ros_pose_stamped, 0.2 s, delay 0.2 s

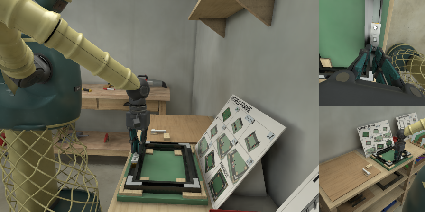R 636 -352 932, 1 -1 -100, -99 12 -1, 14. Camera 814 -1078 1294, -13 96 -25, 99 14 3
pose: {position: {x: 0.6361, y: -0.3515, z: 0.9315}, orientation: {x: 0.663, y: -0.749, z: 0.005, w: 0.001}}
gripper: {position: 0.0137}

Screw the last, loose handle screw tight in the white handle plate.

pose: {position: {x: 0.6218, y: -0.3568, z: 0.9300}, orientation: {x: 0.911, y: -0.413, z: 0.001, w: 0.001}}
